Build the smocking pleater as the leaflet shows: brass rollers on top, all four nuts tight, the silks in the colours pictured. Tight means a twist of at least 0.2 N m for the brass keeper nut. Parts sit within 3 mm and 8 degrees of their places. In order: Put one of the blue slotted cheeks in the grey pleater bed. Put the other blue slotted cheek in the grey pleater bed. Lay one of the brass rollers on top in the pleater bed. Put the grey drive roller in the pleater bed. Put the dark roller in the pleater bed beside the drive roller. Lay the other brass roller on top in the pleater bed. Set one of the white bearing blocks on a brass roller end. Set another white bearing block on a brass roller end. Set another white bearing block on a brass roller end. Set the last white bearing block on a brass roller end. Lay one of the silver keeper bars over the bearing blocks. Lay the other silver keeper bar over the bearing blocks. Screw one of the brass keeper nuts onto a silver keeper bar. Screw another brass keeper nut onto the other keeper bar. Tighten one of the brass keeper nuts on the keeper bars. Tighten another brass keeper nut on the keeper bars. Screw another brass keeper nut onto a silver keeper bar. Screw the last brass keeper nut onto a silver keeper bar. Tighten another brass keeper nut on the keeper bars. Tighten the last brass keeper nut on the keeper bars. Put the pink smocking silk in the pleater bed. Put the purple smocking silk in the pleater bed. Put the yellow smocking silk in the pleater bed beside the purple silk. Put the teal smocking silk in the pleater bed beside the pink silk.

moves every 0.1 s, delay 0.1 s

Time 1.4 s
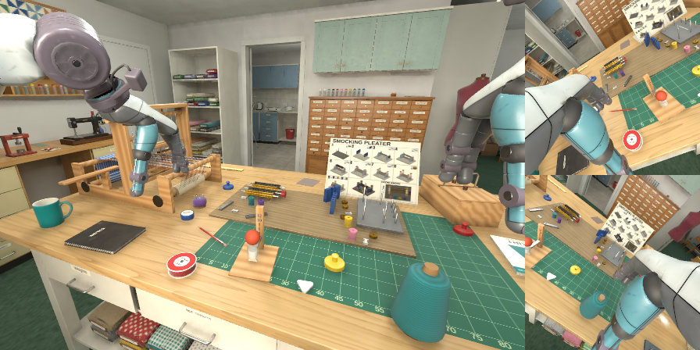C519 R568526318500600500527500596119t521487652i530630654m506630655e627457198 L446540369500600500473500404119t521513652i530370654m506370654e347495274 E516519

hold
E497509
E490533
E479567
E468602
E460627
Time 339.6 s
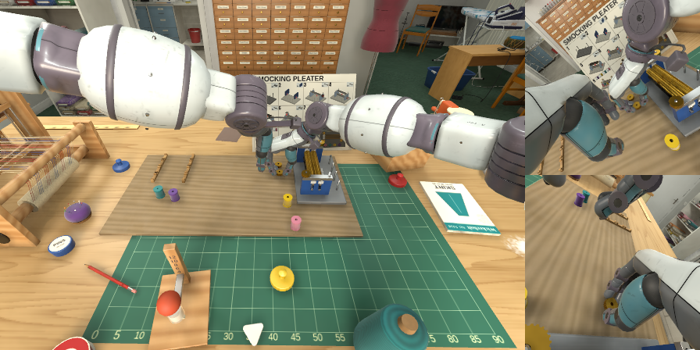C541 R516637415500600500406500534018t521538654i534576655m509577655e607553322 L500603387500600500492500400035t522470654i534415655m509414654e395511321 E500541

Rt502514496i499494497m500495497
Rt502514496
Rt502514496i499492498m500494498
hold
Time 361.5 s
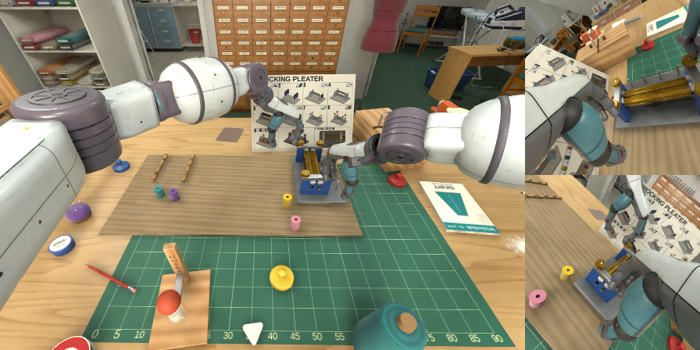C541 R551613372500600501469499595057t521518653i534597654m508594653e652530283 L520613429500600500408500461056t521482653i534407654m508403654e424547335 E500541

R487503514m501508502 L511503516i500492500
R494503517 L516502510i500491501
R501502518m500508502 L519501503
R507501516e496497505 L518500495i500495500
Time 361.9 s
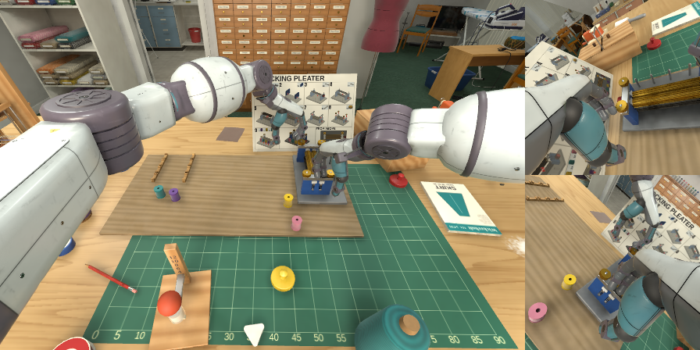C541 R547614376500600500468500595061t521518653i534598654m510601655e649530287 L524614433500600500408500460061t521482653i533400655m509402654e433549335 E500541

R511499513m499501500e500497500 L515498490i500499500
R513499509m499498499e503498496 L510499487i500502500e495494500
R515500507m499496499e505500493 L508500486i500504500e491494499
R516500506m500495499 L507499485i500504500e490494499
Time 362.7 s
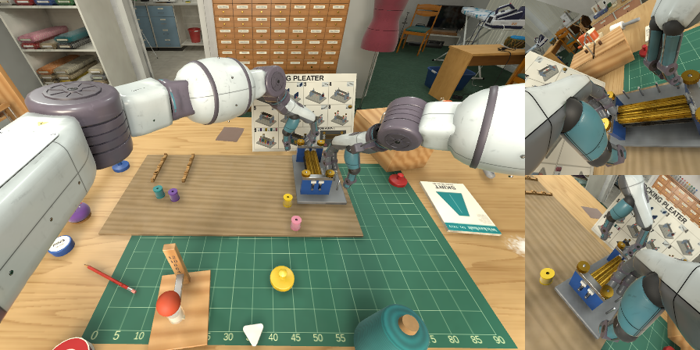C541 R558614383500600500468500595061t521518653i534601654m509598654e650529285 L531614423499600500408499460061t521482653i533402655m509400654e429546335 E500541

R512500488i500497500 L489499487
R506500485i500495500 L484499492m499504500
R500500484 L482500497
R493500484 L482500505m499505500
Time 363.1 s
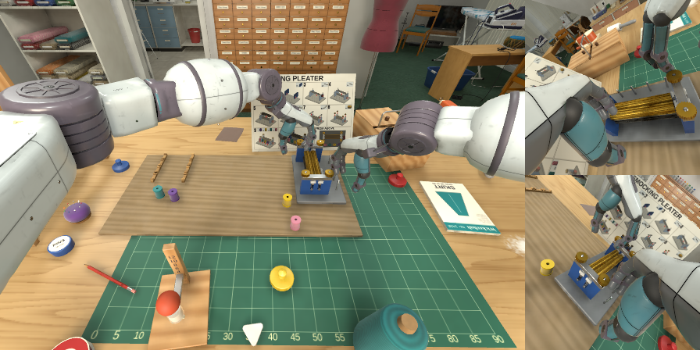C541 R562614379500600500469500595060t521518653i533599654m509598654e654530280 L527614419499600501408500461061t521482653i533402655m510399655e422544334 E500541

R489500486 L483500511m498505499
R484501490i501500501 L485500517
R483502495i500502500 L487502521
R482502497i500502500e495497509 L492504520m499497501
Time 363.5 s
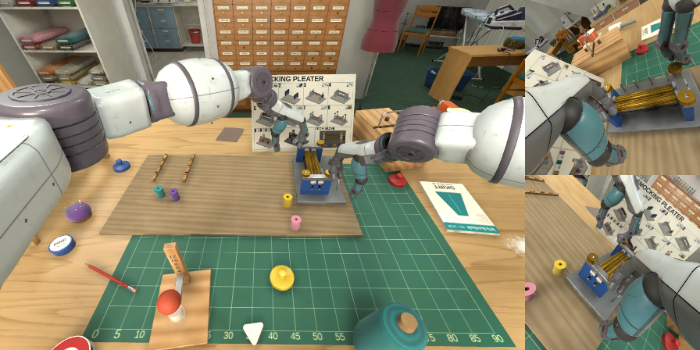C541 R558613374500600500468500595059t521518653i534596655m509598654e655531279 L522613422500600501408500461058t521482653i533402655m508406654e420546334 E500541

R483501496e493496510 L495502518e512501503
R481501496m501505501 L498500517m501497501e515500503
R480502501m501508502 L500500519i500495500m501498500e519501503
R484503509m501508502 L505502518i500493500e522503504
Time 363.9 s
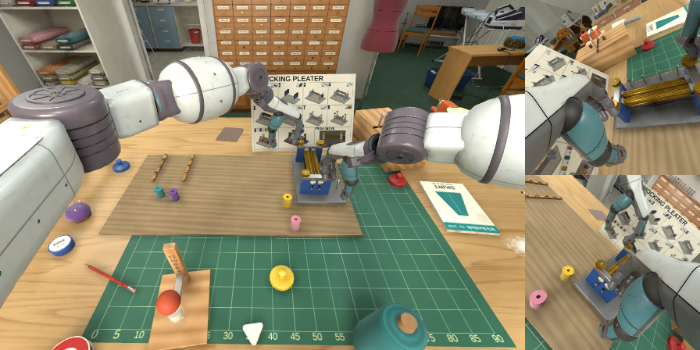C541 R551613372500600501469499595058t521518653i534598655m508594653e652530283 L519613429500600500408500461057t521482653i533407654m508403655e424547335 E500541

R488504514m501508502 L511503516i500493500e524502503
R495503518m501509502 L517502510i500492500
R501501518 L520500503i501494500
R507500515 L518499495
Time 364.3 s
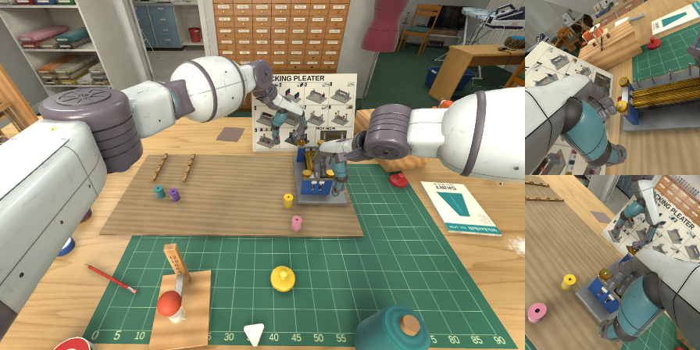C541 R547614377500600500468500595061t521518653i534598655m510602655e648529288 L524614433500600500408500460061t521482653i533400654m509402654e433548335 E500541

R511499512m499500500 L515498490i501500500
R513499509 L510499487i500503500
R514500507m499497499 L507500487i500504500
R510501504m500496499 L504501491
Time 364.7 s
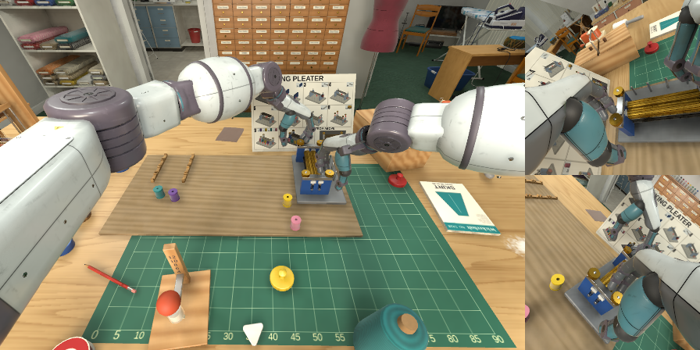C541 R551614382500600500468500595062t521518653i534598655m509603655e648529289 L529614430499600500408499460061t521482653i534400654m509402654e434548336 E500541

hold
hold
Rm500499500 L500500500
hold
R504500501 L502500497
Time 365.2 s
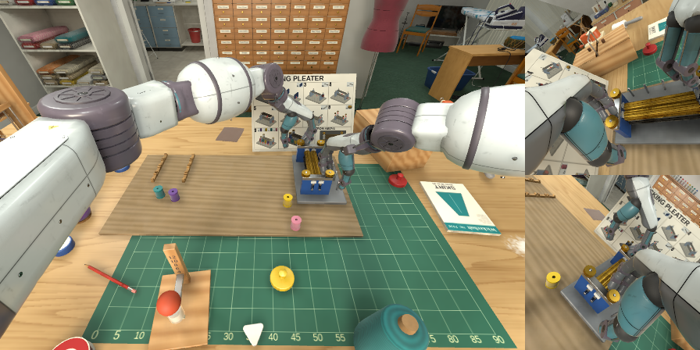C541 R553614382500600500468500595060t521518653i534598655m509599655e649530287 L530614428499600500408499460060t521482653i534402654m509402654e433547335 E500541

R510500504 L504500491e494495500
R515501504e505498493 L504501486e489494499
R517501501 L502500484e486494498
R516499495 L497500484e483496497
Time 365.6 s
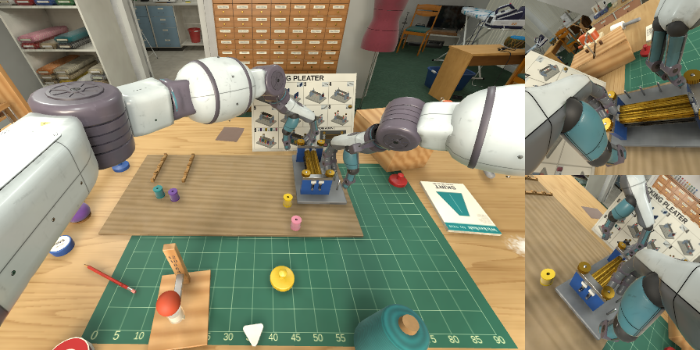C541 R557614383500600500468500595061t521518653i534600655m509599655e650529286 L531614424499600500408499460061t521482653i534402654m509400655e430546335 E500541

R513499490 L491499485e481496497
R508499486i500498500 L486500489m500503500e480498496
R503499484i500497500 L483499495e482499496
R497500484 L481501501m499505499e487501497
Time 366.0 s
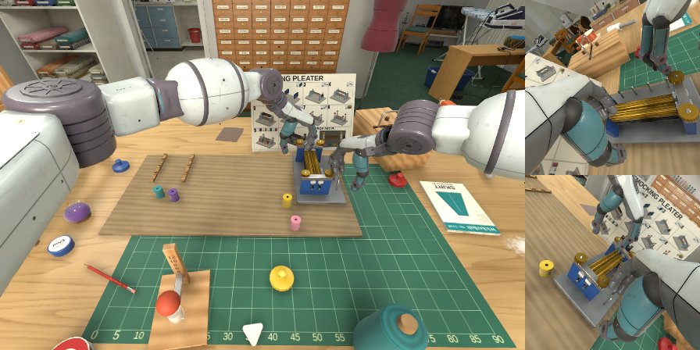C541 R562614380500600500469500595061t521518653i533599655m509599655e653529281 L528614419499600501408500461062t521482653i534402654m510398655e423544334 E500541

R491501485 L482501508e492502498
R486501488 L483501514m498506499e498503500
R483502492 L485501519e503504501
R482501496i501501500 L489503521m498498501e508504502
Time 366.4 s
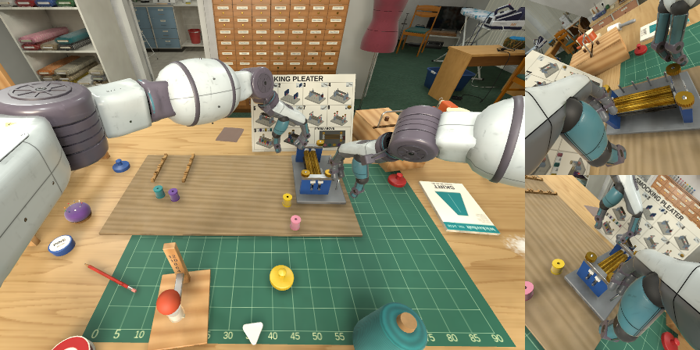C541 R559614374500600500469500595059t521518653i533596655m509599655e655530279 L522613421500600501408500462057t521482653i534402654m510407653e420545334 E500541

R483501497i501502500 L493503520m499497501e512504502
R483501497i500502500 L496501518m500497501e514503502
R481502499m502506501 L499498518
R481503504 L503501517i499494501m501498500
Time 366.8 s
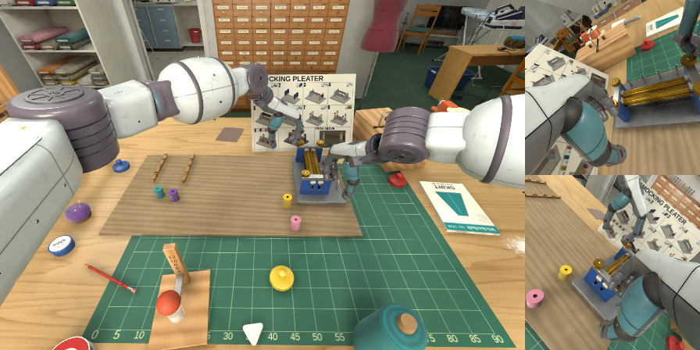C541 R552613373500600501469499595057t521518653i534598655m508593653e652530282 L519613429500600500408500461057t521482653i534406654m508403655e423547335 E500541

R484504511m501508502 L508503517i499493501
R490504516m501509502 L514503513
R497503518m500509502 L518501507i500494500
R504501517m500506501 L519500499i501496500
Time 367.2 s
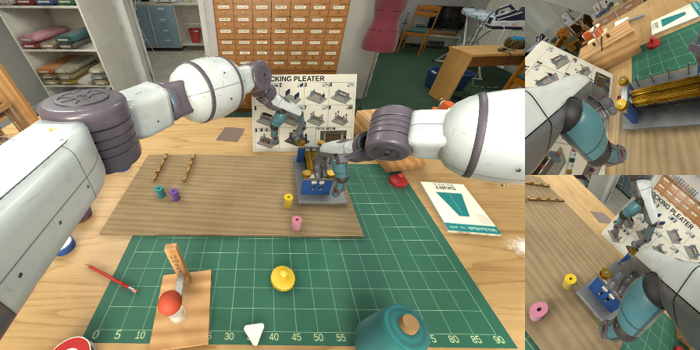C541 R547614376500600500468500595061t521518653i534598655m510599655e649529287 L523614434500600500408500461060t521482653i533401655m509402654e432549335 E500541

R509499515 L517498493i501500500
R512500511m499499500 L512499489i501503500
R514500508m499496499 L509500486i500503500e491494500
R516500506m499495499e505498493 L507501485
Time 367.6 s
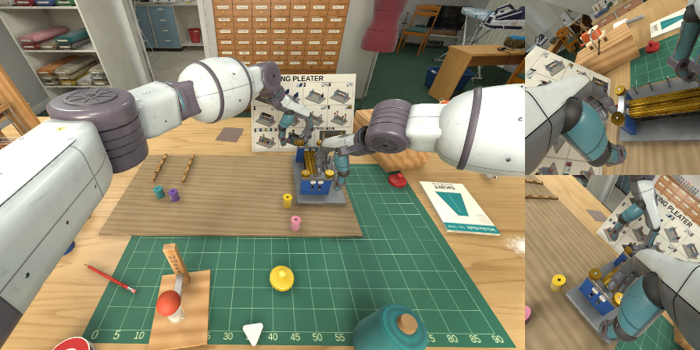C541 R550614382500600500468500595062t521518653i534598655m509603655e647530289 L529614431499600500408499461061t521482653i534400655m509402654e435548336 E500541

R517500506e506498492 L506500484
R517499504e505497492 L505498484i500501500
R517501500 L502501483
R515500495i500498500 L497500483
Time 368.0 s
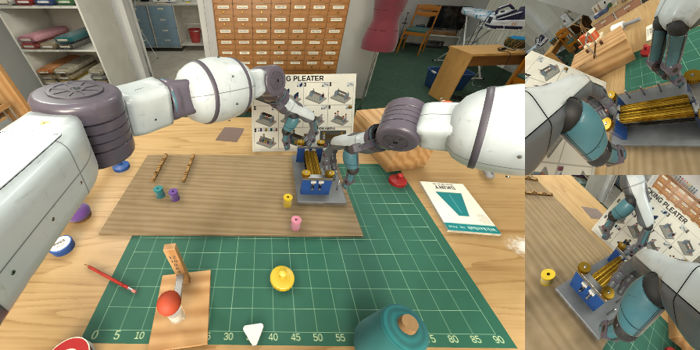C541 R557614383500600500468500595061t521518653i534601655m509599655e650529286 L531614424499600500408499460061t521482653i534402655m509399655e430546335 E500541

R513500490i500497500 L492500485
R508499486 L486499489m500504500
R503499484i500495500 L483499495
R497500484 L481500501m499505499
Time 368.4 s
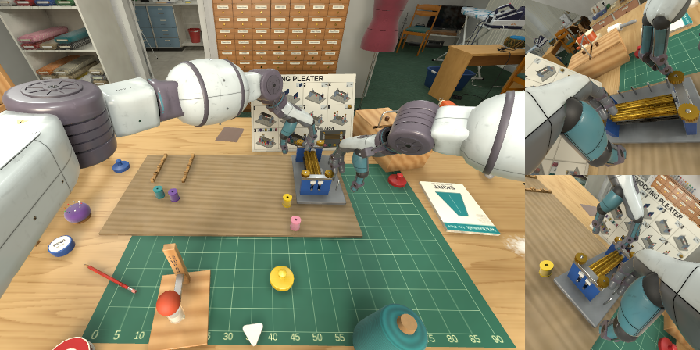C541 R562614380500600500469500595061t521518653i533599655m509598655e653530281 L529614419499600501408500461061t521482653i534402655m510399655e423544334 E500541

R491500485 L482501508m498506499
R486501488 L484501514m497506499
R483501493 L486501519
R483502496i500502500e494497509 L490504520m498498501
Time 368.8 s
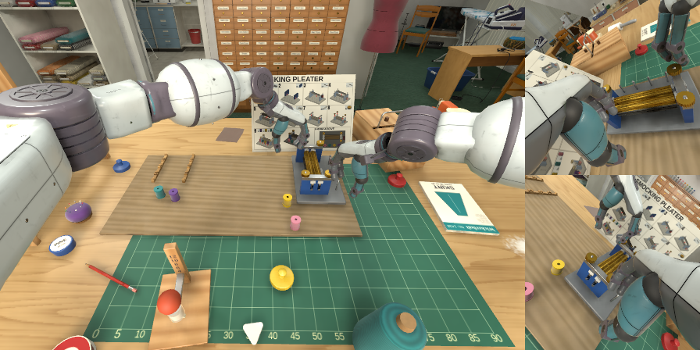C541 R559614374500600500469500595059t521518653i533595655m509598654e655531279 L522613422500600501408500461058t521482653i534402655m509406654e420546334 E500541

R484501496e493496510 L494503518m500497501
R483501495 L497500517m501496501
R480502498i500501500m502505501 L498500517i499496500m501497500
R481503505m503506501 L502501518i500493500e519500504
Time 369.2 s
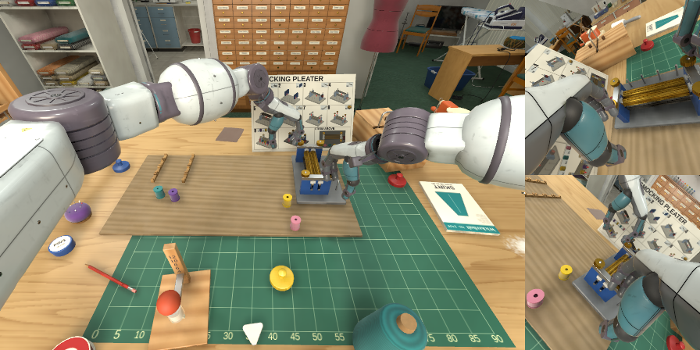C541 R552613372500600501469499595057t521518653i533597655m508594653e652530282 L519614429500600500408500461057t521482653i534407654m509403655e423548335 E500541

R485503512m502507502 L508502517i500493500e522499504
R491503516m501508502 L514502513i500492500e523500504
R497502518m500508502 L518500507e520500502
R504501517m500506501 L519500499i501495500e514499502
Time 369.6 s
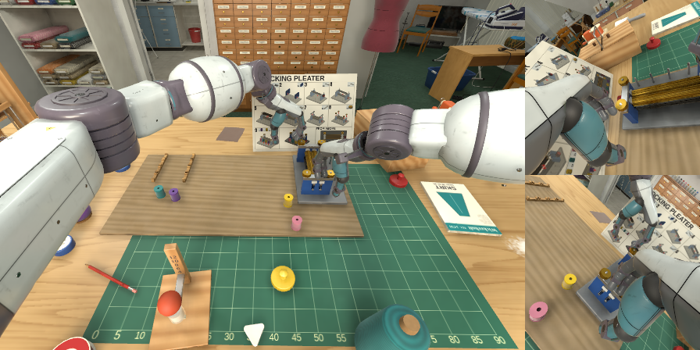C541 R547614376500600500468500595060t521518653i533598655m510599655e649529287 L523614433500600500408500461060t521482653i533401654m509402654e432548335 E500541

R509499514m499502500 L517499493i501500500e506497501
R512500511 L512499488i501502500
R514500508m499497499 L509500486i500503500
R512500506m500496499 L505500488
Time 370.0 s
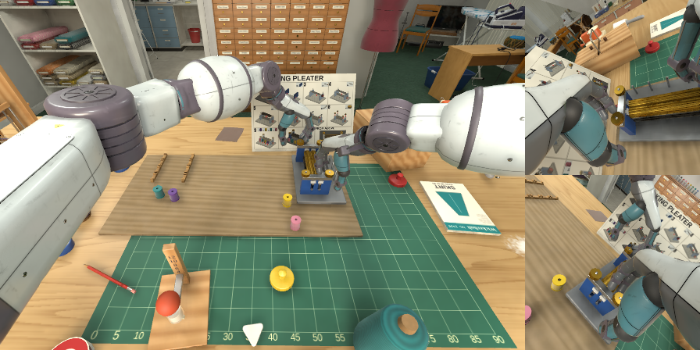C541 R550614381500600500468500595062t521518653i533598655m509603655e647529289 L529613430499600500408499460061t521482653i534400654m509402654e435547336 E500541

R507500503
Rm500498500e501498499 Li500501500
hold
hold
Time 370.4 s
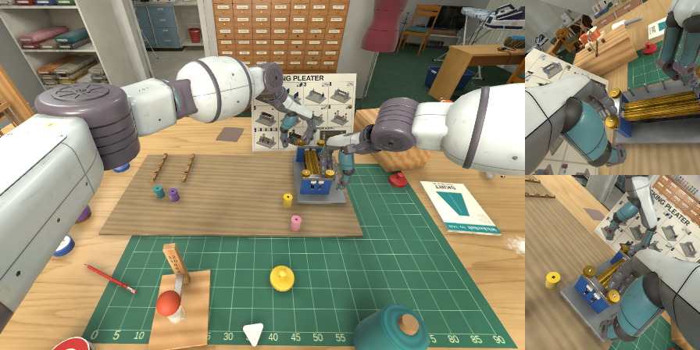C541 R553613382500600500468500595060t521518653i533598655m509599655e649529287 L530613428499600500408499460060t521482653i534401654m509402654e432546335 E500541

R507500502 L503499494
R513500503 L506500487
R517500502 L504500483
R517499498e507498489 L500500483e485493497
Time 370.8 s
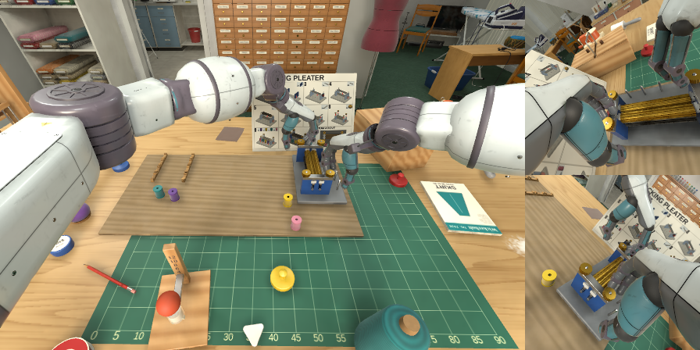C541 R556613383500600500468500595061t521518653i534600655m509599655e650529286 L531613425499600500408500460061t521482653i534402654m509400655e431546335 E500541

R515500493 L494500484
R511499488i500497500 L490500487m500504500
R506501484 L484501492
R501500484 L482501498m500505499
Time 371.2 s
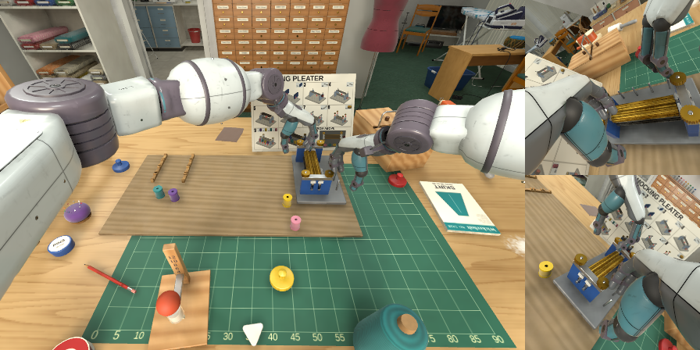C541 R561614381500600500468500595061t521518653i533600655m509599655e653530282 L529614420499600501408500461061t521482653i534402654m509399655e424544334 E500541

R494499485 L481500505
R488499487 L483501511m499506499
R484500490 L485501516m498504499
R483501494 L488502519
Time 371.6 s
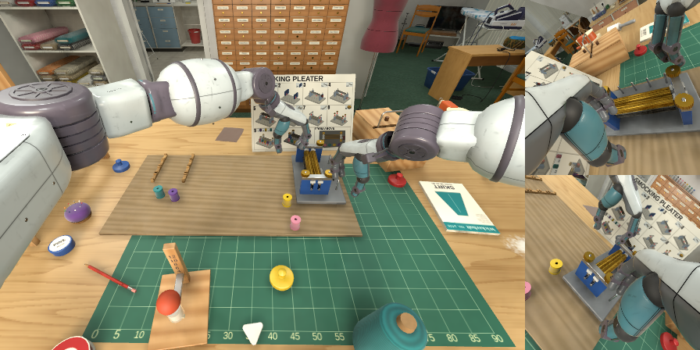C541 R559613375500600500469500595059t521518653i533596655m509599655e655531279 L523613421500600501408500461058t521482653i534402654m511406653e420545334 E500541

R483502496i501502500e494497509 L492504520m498497501e510502502
R484501496e493496510 L495502518m499497501e512501503
R482501497i500501500 L497500517m500497501e514502503
R480502502m501506501 L500500518i499495501e518503503
